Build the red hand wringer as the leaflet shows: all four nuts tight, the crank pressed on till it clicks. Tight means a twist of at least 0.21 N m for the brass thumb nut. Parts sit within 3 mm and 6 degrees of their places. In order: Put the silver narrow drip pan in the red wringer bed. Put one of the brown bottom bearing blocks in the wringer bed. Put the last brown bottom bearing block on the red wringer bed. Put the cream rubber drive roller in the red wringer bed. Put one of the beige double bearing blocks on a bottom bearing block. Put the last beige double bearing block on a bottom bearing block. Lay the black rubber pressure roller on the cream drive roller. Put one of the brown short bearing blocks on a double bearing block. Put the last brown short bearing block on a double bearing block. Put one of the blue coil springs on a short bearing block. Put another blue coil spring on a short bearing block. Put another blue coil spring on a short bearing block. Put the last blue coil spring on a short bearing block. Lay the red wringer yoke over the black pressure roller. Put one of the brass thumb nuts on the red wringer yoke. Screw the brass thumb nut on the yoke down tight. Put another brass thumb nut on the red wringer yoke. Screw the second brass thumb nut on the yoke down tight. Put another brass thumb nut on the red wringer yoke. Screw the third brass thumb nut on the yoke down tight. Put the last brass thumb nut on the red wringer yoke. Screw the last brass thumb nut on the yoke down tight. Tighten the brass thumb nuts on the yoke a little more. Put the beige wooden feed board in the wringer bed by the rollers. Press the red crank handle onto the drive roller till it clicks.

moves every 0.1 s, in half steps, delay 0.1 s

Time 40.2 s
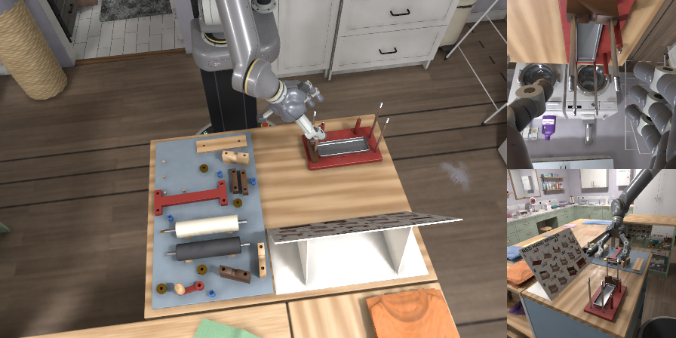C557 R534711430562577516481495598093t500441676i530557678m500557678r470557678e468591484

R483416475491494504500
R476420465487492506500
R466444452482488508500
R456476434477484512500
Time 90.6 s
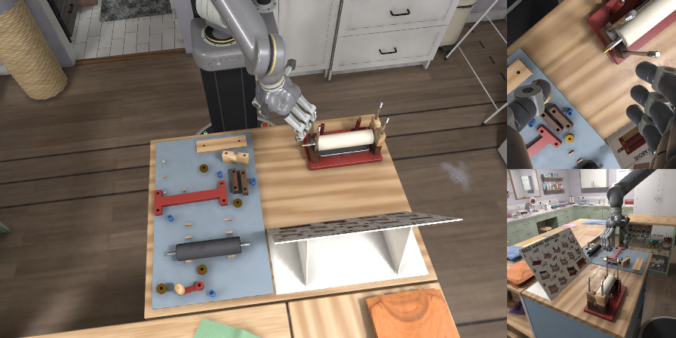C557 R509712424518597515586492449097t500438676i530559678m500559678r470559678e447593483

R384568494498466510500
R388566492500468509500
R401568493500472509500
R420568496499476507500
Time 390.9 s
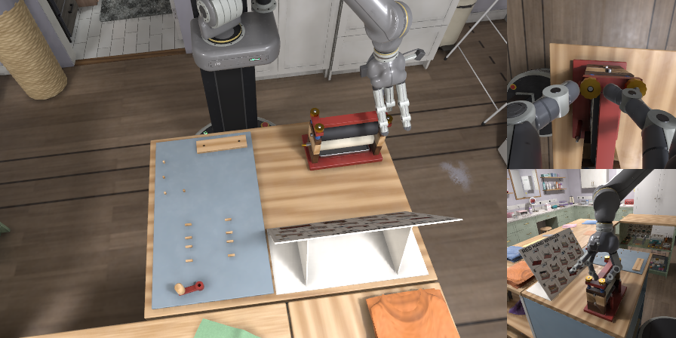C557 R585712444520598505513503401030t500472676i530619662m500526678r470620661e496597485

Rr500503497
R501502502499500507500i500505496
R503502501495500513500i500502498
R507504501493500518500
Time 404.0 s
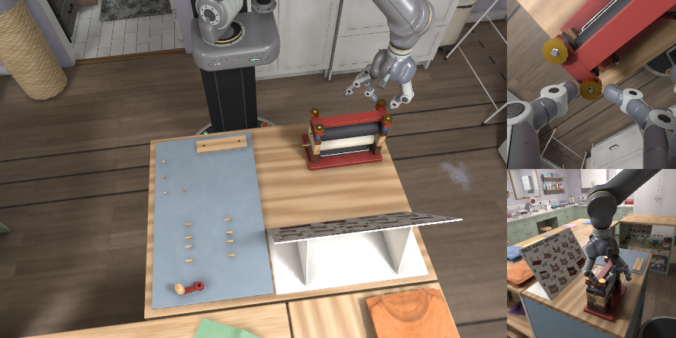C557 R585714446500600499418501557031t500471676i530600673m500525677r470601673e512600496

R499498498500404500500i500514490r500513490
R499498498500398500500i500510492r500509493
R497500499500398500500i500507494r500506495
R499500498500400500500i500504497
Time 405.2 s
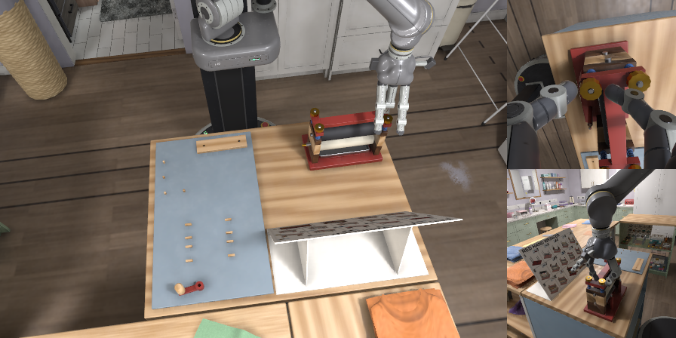C557 R585713445500600501504501400033t500471676i530625657m500527677r470624657e506601484

R500502500500400500500
R500500500500400500500
R501500502500400500500
R499500503500402500500e486508473
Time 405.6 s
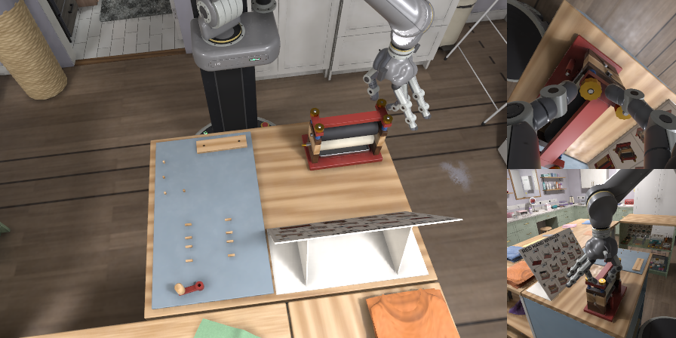C557 R586714445500600500573500432033t500471676i530625657m500527677r470625657e503602480

R498500501500402500500
R499500498500400500500
R500500500500400500500
R501500502500400500500
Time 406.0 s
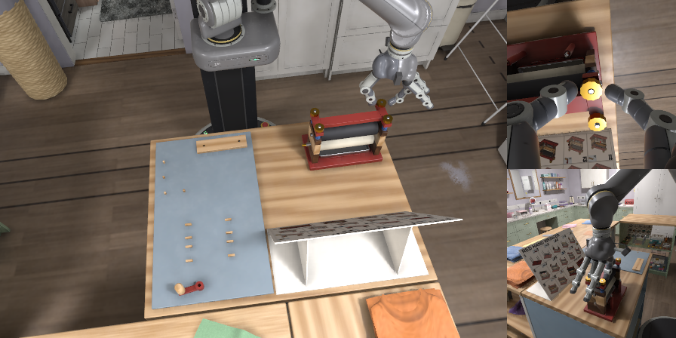C557 R586714445500600500600500504033t500471676i530625657m500527677r470625657e500603475

R498500501500400500500
R498500501500402500500
R501500502500400500500
R500500500498400501500
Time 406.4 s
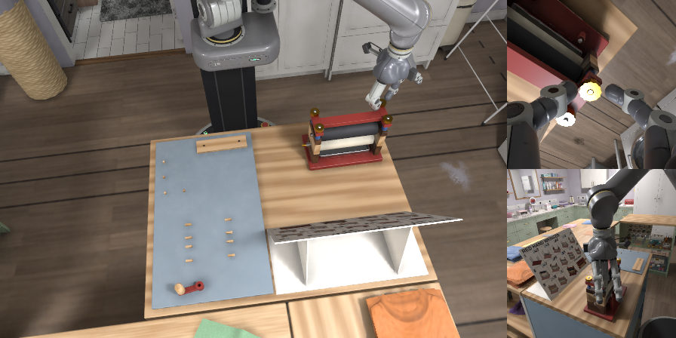C557 R586714446500600500569500573033t500471676i530625657m500527677r470625657e498605470

R499500498498402501500
R498500501500400500500
R499498498500400500500
R500500500500400500500
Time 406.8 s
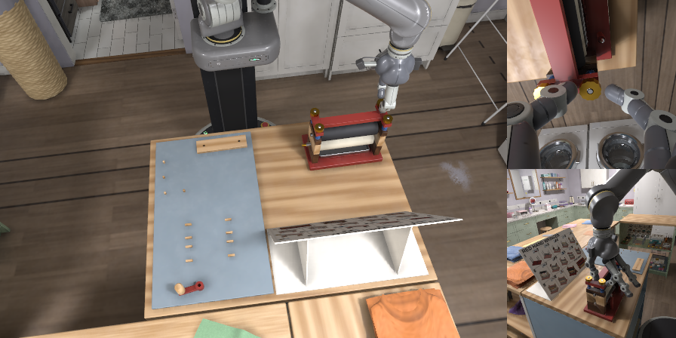C557 R586714446500600499497501600033t500471676i530625657m500527677r470625657e495607465

R501502502501402502500e484532453
R500500500500436500500e484534453
R498500496500478500500
R498500501
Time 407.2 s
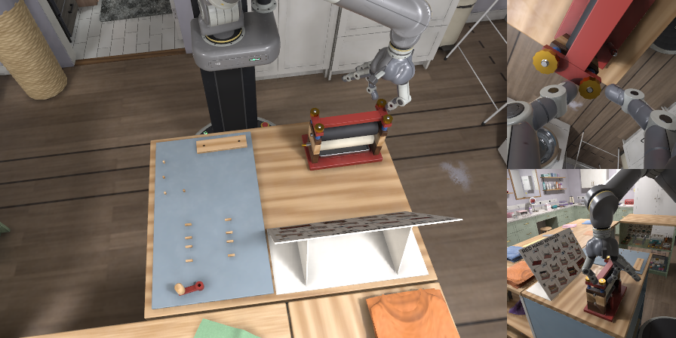C557 R586714446501600500435501576033t500471676i530625657m500527677r470625657e492613457

hold
R500500500t500502500m500499500
Rt500505500m500496500
hold
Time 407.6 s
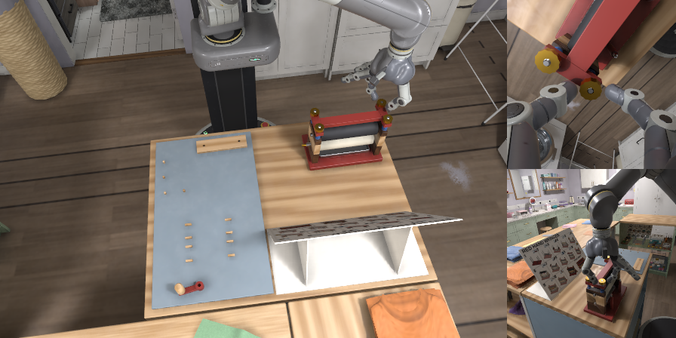C557 R586714446500600500435500576032t500471676i530625657m500527677r470625657e492613457

Rt500505500
Rt500501500m500499500
Rt500508497i500498502m500489496r500497503
Rt500517493i500494505m500476490r500493506
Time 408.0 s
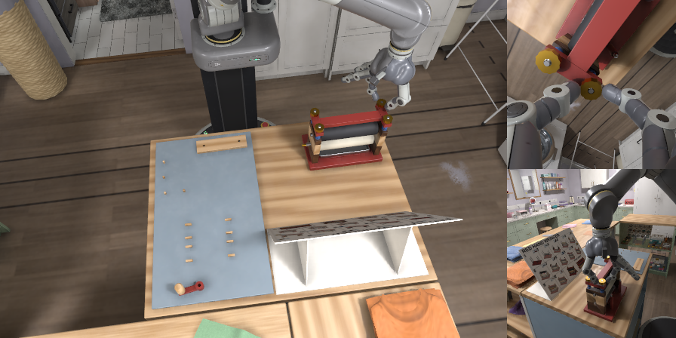C557 R586714446500600500435501576026t500474676i530625657m500523677r470624657e492613457

Rt500524489i500492506m500467484r500493506
R498500501500502500500t500523490i500492506m500469485r500492506
R499500503500532500500t500523490i500492506m500468485r500492506e506484519
R499500503500572500500t500523491i500492505r500492506
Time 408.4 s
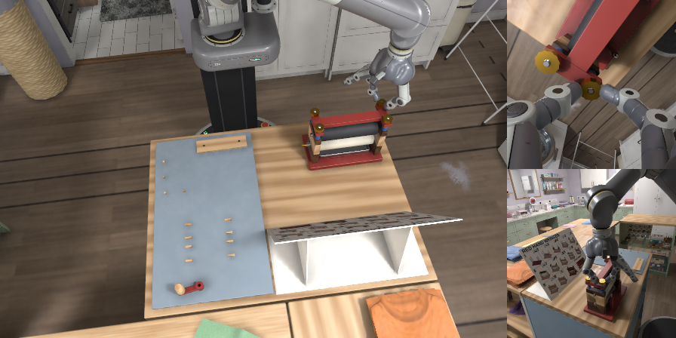C557 R586714446500600500438501578020t500476675i530616664m500520676r470616664e492613457

R499498503500594500500i500492505r500492505
R501498502500600500500i500492505r500492505
R501500502500602500500i500492505m500469486r500492505
R501500502500602500500t500522491i500492505m500470486r500492505
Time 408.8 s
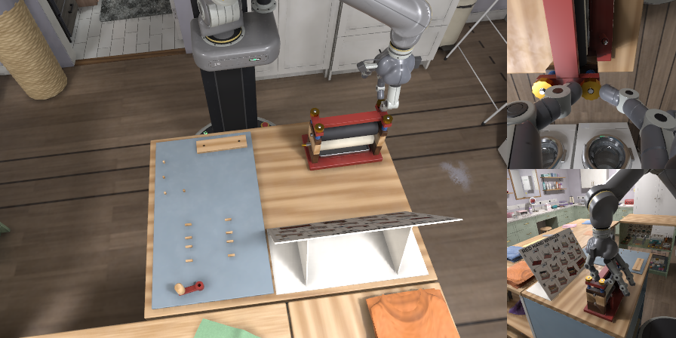C557 R586714446500600499504501600020t500476675i530606670m500520676r470606671e495609463

R501498502500602500500i500491504r500493504
R501498502502600499500i500494503m500471487
R501498502501600497500t500521492i500495502
R501500502500600500500
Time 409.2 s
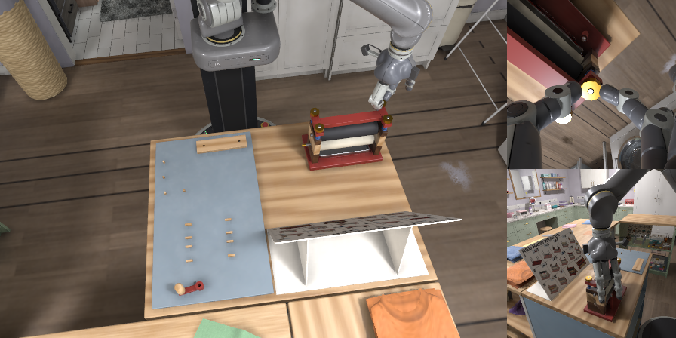C557 R586714446500600500574500567020t500476675i530597675m500520676r470599675e497606468

R501500502500600500500m500472488r500498500
R501500502500600500500t500520492
R501500502500600500500m500473488r500498501
R501500502500600500500t500519493m500473488r500498501
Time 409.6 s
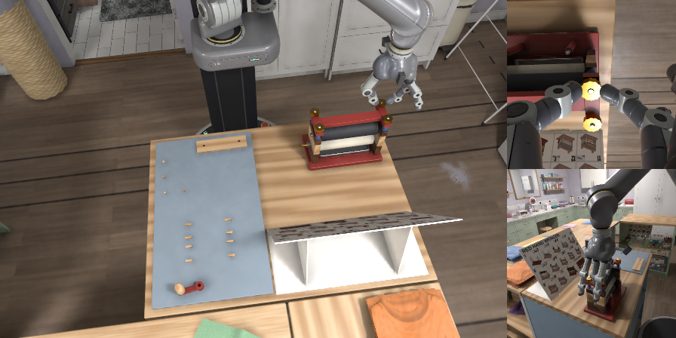C557 R586714445499600500600501495020t500477675i530595676m500520677r470596675e500604473

R501500502499600498500t500518494m500474489
R500500500499600498500t500517493m500475489
R500500500500600500500t500517494m500476490
R500500500500602500500t500515494m500477490
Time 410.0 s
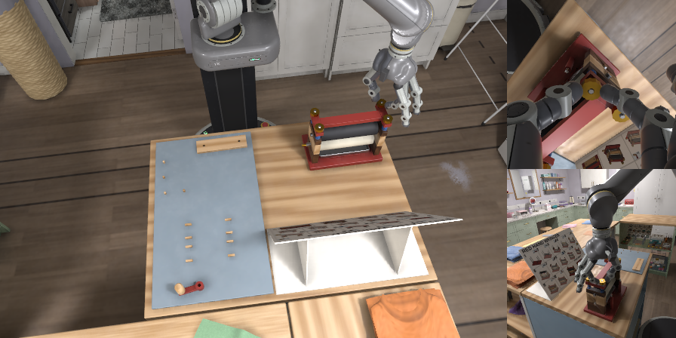C557 R586713445500600500568500426020t500477675i530595676m500520677r470595676e503602478

R500500500499600498500
R499500498499600498500t500514495m500478491
R499500498500600500500
R498500501500600500500
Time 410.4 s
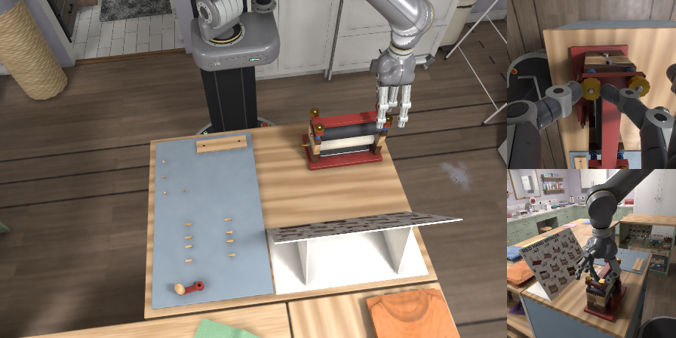C557 R585713445500600500496500400020t500477675i530595676m500520677r470595676e505601483

R498500501500600500500
R498500501500600500500
R498500501500600500500e506498515
R499500503500600500500
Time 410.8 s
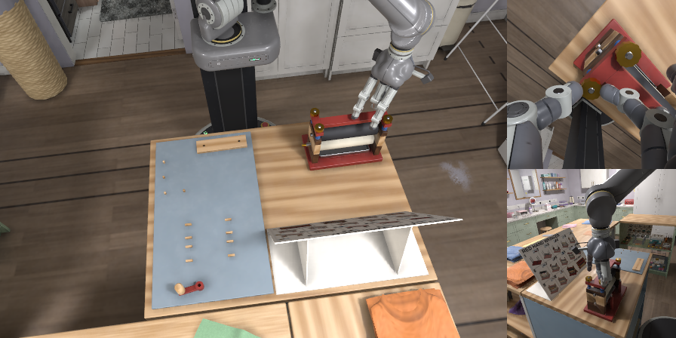C557 R585713445500600501426501432020t500477675i530595676m500520677r470595676e508601487

R499500503500602500500t500513495m500479491
R499500503498600501500
R499500503498600501500
R499500503500600500500
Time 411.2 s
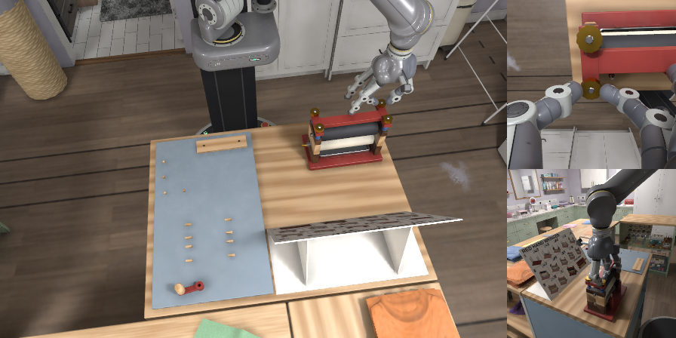C557 R585713446501600500400501504020t500477675i530595676m500520677r470595676e509600491

R499500503500594500500
R499500503500560500500
R501500502500522500500
R501500502t500515495m500478491
